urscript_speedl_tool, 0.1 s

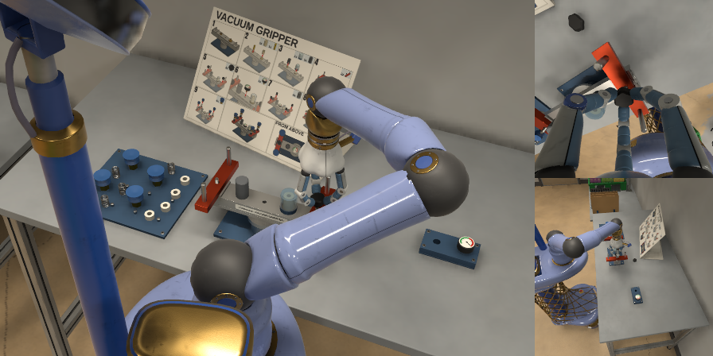R 113 995 1011, 0 100 1, 13 1 -99, 22, tips 0 -19 146, 17 9 146, -16 9 146. Base. Camera 1145, 1 68 73, 100 -1 0

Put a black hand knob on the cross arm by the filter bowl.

speedl(in_tool([0.000, 0.011, 0.012, 0.00, 0.00, 0.00]), a=5)
rq_move(242)
set_thumb([0.000, 0.000, 0.000])
set_index([0.000, 0.000, 0.000])
set_middle([0.000, 0.000, 0.000])
set_base([0.000, 0.000, 0.00])
